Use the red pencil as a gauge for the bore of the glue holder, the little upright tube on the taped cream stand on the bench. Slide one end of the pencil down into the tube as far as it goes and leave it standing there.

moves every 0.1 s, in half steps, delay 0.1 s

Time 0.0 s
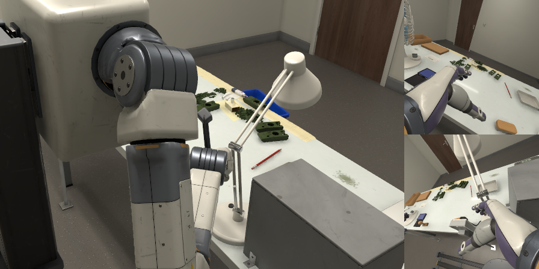C530 R503656481449552569585520548096t515488623i521606624m504606625r487607622l472604602e493640355 L445661577582556486475512404096t515512623i521394624m504394625r487393622l472396602e367635485

hold
B500501497
B500504491
B500508481
B500513471
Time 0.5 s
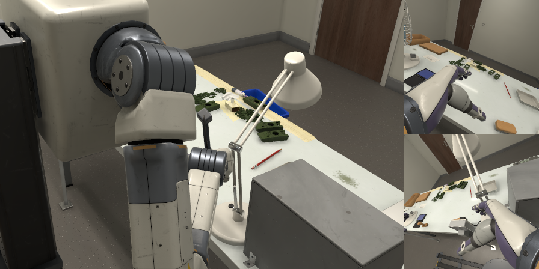C530 R504656481450552570586520546096t515488623i521606624m504606625r487607622l472604602e490640355 L448661577581556484472512405096t515512623i521394624m504394625r487393622l472396602e368635488

B500517462
B499521453
B498525445
B496529438
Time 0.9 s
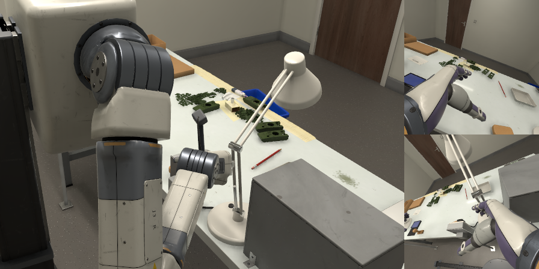C530 R504656479460552576592520535096t515488623i521606624m504606625r487607622l472604602e474640356 L461661582578556473460512409096t515512623i521394624m504394625r487393622l472396602e370635504

B495532432
B493535426
B490537422
B488538418
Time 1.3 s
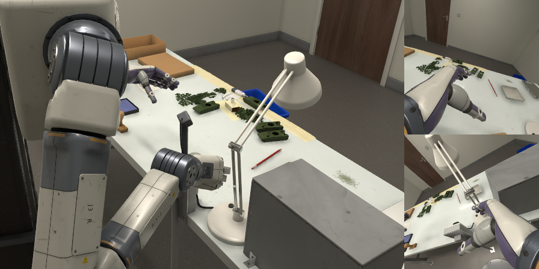C530 R500656475477552582597521515096t515488623i521606624m504606625r487607622l472604602e445640361 L481661585571556457442512419096t515512623i521394624m504394625r487393622l472396602e375635528

B485538417
B482538416
B481537416
B479536416
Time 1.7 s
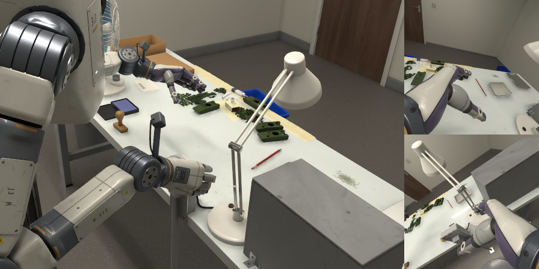C530 R492656471497552586597520491096t515488623i521606624m504606625r487607622l472604602e411640373 L500661582558556441424512436096t515512623i521394624m504394625r487393622l472396602e384635552

B477532419
B476529423
B477526427
B478522433
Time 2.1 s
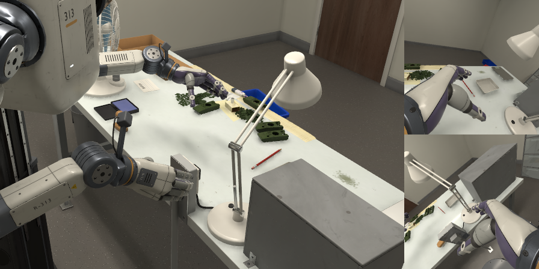C530 R481656466517552584593520469096t515488623i521606624m504606625r487607622l472604602e380640390 L513661573544556429412512455096t515512623i521394624m504394625r487393622l472396602e393635570

B479518439
B481515447
B484512455
B487509464
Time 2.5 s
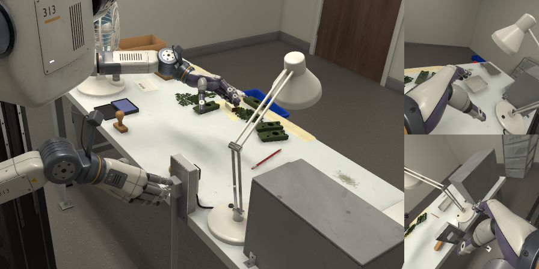C530 R471656463530552580587520454096t515488623i521606624m504606625r487607622l472604602e359640404 L520661563532556423406512469096t515512623i521394624m504394625r487393622l472396602e401635579

B490506473
B494504482
B497502492
hold
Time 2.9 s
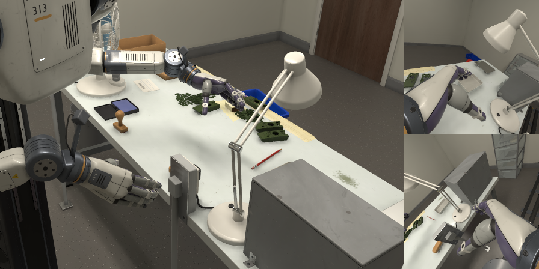C530 R467656462535552578584520449096t515488623i521606624m504606625r487607622l472604602e352640409 L521661559527556422404512475096t515512623i521394624m504394625r487393622l472396602e404635582

hold
hold
hold
R500502500 L500502500
R500512500e500512500 L500512500e500512500
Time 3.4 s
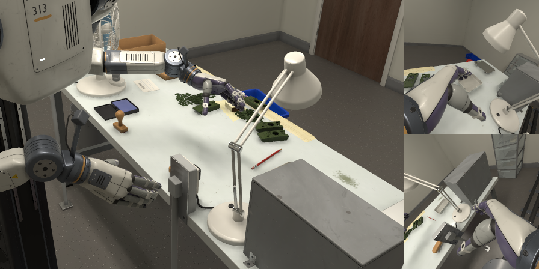C530 R467656462535552578584520450096t515488623i521606624m504606625r487607622l472604602e352640409 L521661559527556422404512475096t515512623i521394624m504394625r487393622l472396602e404635582

R500526500e500526500 L500524500e500526500
R500538500e500540500 L500538500e500538500
R500548500e499542501 L500548500e501544499
R500556500e499544501 L500556500e502548496
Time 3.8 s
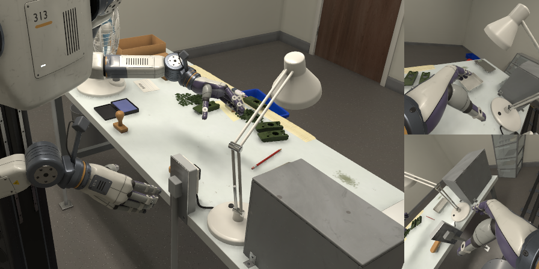C530 R467662462535552578584520450096t515488623i521606624m504606625r487607622l472604602e352647409 L521667559527556422404512475096t515512623i521394624m504394625r487393622l472396602e404642582

R500550500e499544501 L500552500e500546497
R500544500e500544500 L500546500e500544500
R500542500e500544500 L500542500e500544500
R500542500e500544500 L500542500e500544500
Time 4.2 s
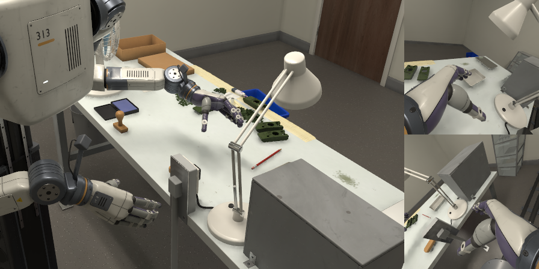C530 R467672462535552578584520450096t515488623i521606624m504606625r487607622l472604602e351656409 L521678559528556422404512475096t515512623i521394624m504394625r487393622l472396602e404652581

R500544500e500544500 L500544500e500544500
R500544500e500544500 L500544500e500544500
R500544500e500544500 L500544500e500542500
R500540500e500544500 L500542500e500542503
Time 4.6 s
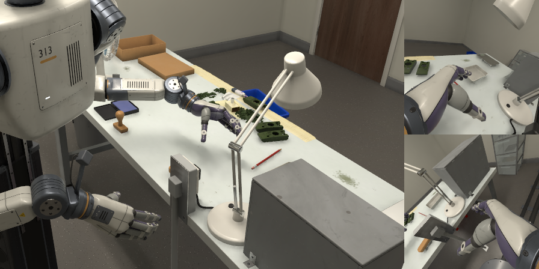C530 R467681462535552578584520450096t515488623i521606624m504606625r487607622l472604602e351663409 L521686559527556422404512475096t515512623i521394624m504394625r487393622l472396602e404659581

R500542500e500544500 L500542500e500542503
R500540500e501544499 L500540500e500544500
R500534500e501544499 L500534500e500542503
R500522500e501534499 L500522500e498530504
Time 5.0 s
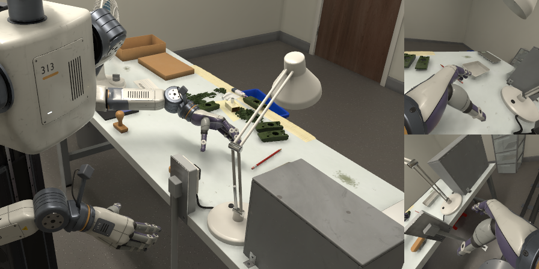C530 R467690462535552578584520450096t515488623i521606624m504606625r487607622l472604602e352674409 L521696559527556422404512475096t515512623i521394624m504394625r487393622l472396602e404670582

hold
hold
hold
hold
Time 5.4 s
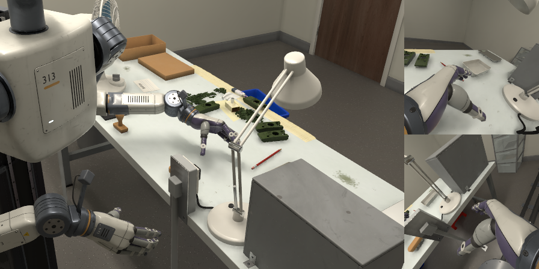C530 R467692462535552578584520450096t515488623i521606624m504606625r487607622l472604602e352676409 L521697559527556422404512475096t515512623i521394624m504394625r487393622l472396602e404671582

hold
Li499500500m500504500
Li498500500m500524497r500516501l500505502
Li496500500m501551480r500543492l502529507
Li495500500m502555456r502562465l506558491
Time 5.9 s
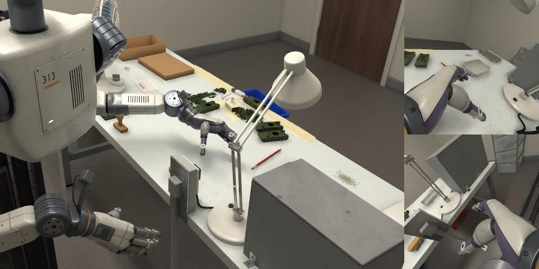C530 R467692462535552578584520450096t515488623i521606624m504606625r487607622l472604602e352676409 L521697559527556422404512475089t515512623i519394624m504421621r487413622l472405606e404671582

Lm502534456r503548448l507558463
Lm501512473l505533455
Ll501507467
Lm500501495l500500489
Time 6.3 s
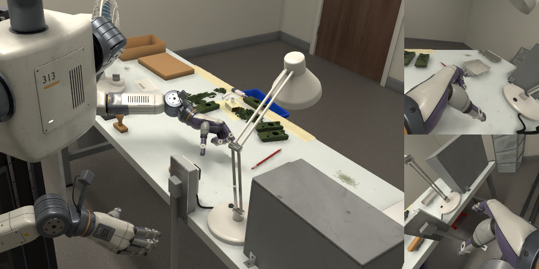C530 R467692462535552578584520450096t515488623i521606624m504606625r487607622l472604602e352676409 L521697559528556422404512475071t515512623i515396624m506456578r490460572l479462568e404671582

Lt500497501i500503501r500499495l500500495
L511506503503506500500t500495501i500504501
L527514505507514499500t500492501i500505501
L546520509513522499500t500493501i500503500
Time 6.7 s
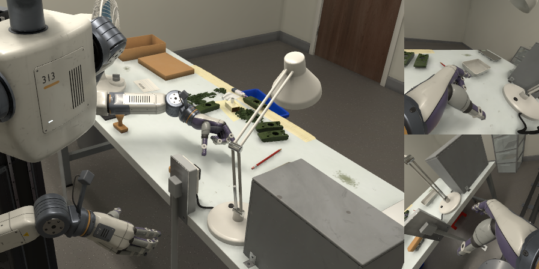C530 R467692462535552578584520450096t515488623i521606624m504606625r487607622l472604602e352676409 L524699560524558422403513479062t515507624i515403626m506456574r490459566l478461560e407672584

L557518513517528501500t500491500i500503499
L564508514520532501500t500495500i500504499
L564500514520532501500t500494500
L560492513518532499500t500493496i499508491
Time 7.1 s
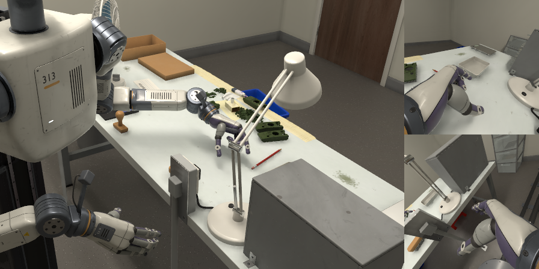C530 R467692462535552578584520450096t515488623i521606624m504606625r487607622l472604602e352676409 L535701562508567426401514502051t515499624i516409626m506456574r490459566l478461560e427671594

L559488514518532499500t500494495i500509486
L556484514518532499500t500491489i501510483
L556482514518532499500t501491485
L552486515520532501500t501489488i501504495
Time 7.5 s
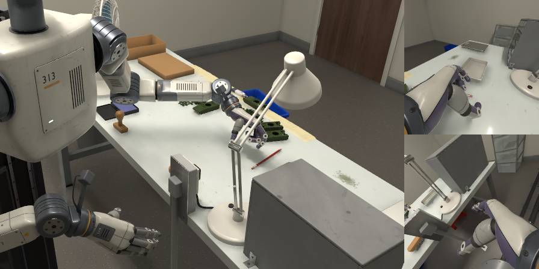C530 R467692462535552578584520449096t515488623i521606624m504606625r487607622l472604602e352676409 L545699565493575434404512524035t516489617i516421610m506456574r490459566l478461560e442667600

L546488518520532501500t501489493i501507499
L542494519518532499500t501490498i501511500
L537502520518532499500t500497499i500505500
L532516523520532498500i500505500
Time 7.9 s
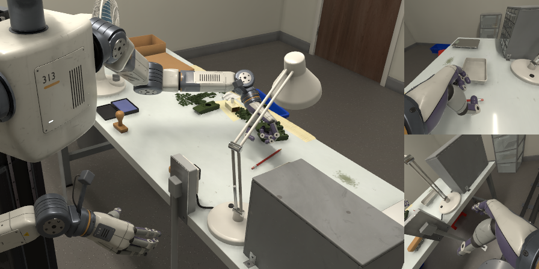C530 R467692462535552578584520449096t515488623i521606624m504606625r487607622l472604602e352676409 L555698570478584450413507550017t517476607i517431608m506456574r490459566l478461560e465657602

L527526524520532498500
L523534522516526499500t500499500
L523538519511520501500t500496500
L519536512t500498499i500503499
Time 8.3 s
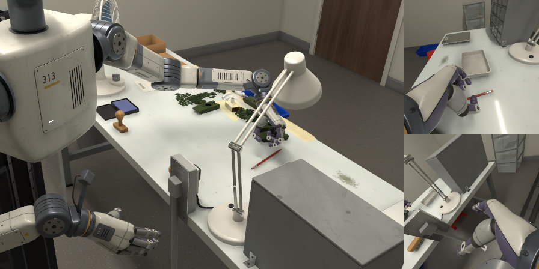C530 R467692462535552578584520449096t515488623i521606624m504606625r487607622l472604602e352676409 L559703574471588463424502564017t517477607i517433608m506456574r490459566l478461560e476653600

L517530506504504499500t500498500i500501500
L510520502t500498499i500503499
L504508502t501499500i500499500
hold
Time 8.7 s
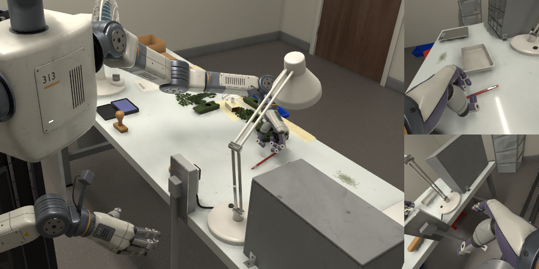C530 R467692462535552578584520450096t515488623i521606624m504606625r487607622l472604602e352676409 L562709576470589466426500567013t517473606i517435607m506456574r490459566l478461560e483653595

hold
L501510499
L501522499
L501532499
L500534500
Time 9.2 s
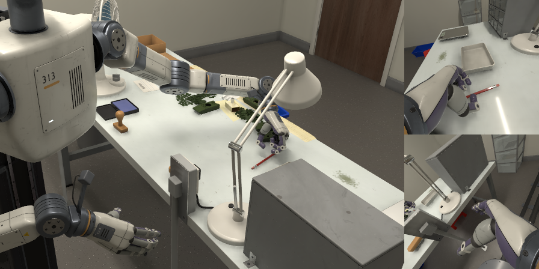C530 R467692462535552578584520450096t515488623i521606624m504606625r487607622l472604602e352676409 L562712576470589466426500567014t518473606i517433608m506456574r490459566l478461560e484654593

L501530499
L500526500
L500520500
L500516500
